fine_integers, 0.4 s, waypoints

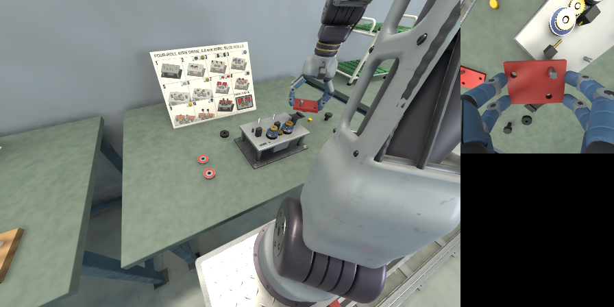R 670 -299 158, 0 -1 -100, 67 74 0, 75, tips 18 -47 147, 18 44 146, -18 44 147, -18 -47 146. Base. Head -24 48. Camera 316 158 443, 61 -27 -74, -41 -91 0
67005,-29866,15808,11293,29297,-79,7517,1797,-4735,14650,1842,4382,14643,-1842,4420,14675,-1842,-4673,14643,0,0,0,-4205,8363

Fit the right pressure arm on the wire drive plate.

69971,-23857,15867,687,31371,-133,6019,1798,-3211,14546,1842,1877,14242,-1842,1819,14273,-1842,-1854,14241,-2,-71,-1,-4229,8363
